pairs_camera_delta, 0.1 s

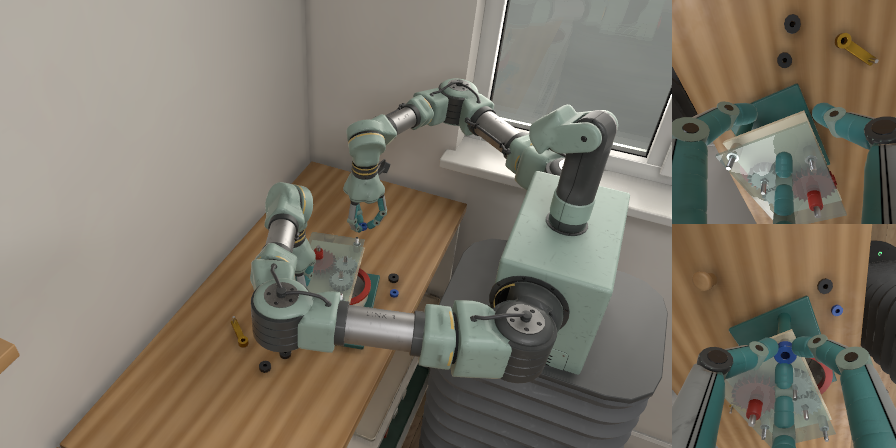R 65 -2 1521, 0 77 64, 42 58 -70, 17, tips 0 -15 147, 15 8 146, -15 9 146. L -91 145 1352, 0 77 64, -99 -7 8, 58, tips 0 38 146, 31 -18 146, -32 -18 147. Base. Camera 2039, 0 -77 -64

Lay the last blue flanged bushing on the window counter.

R: position x=+24 y=+14 z=+72 rotation rx=+0.2 ry=+0.0 rz=-0.1 grip=-15 thumb thumb_x=+0 thumb_y=+7 thumb_z=-3 index index_x=-7 index_y=-5 index_z=-4 middle middle_x=+8 middle_y=-5 middle_z=-4 | L: position x=+30 y=-57 z=+29 rotation rx=-0.1 ry=-9.5 rz=-8.1 grip=+48 thumb thumb_x=+0 thumb_y=+26 thumb_z=+0 index index_x=+24 index_y=-14 index_z=+0 middle middle_x=-24 middle_y=-14 middle_z=+0 | base forward=+0 left=+0 turn_left=+0.0
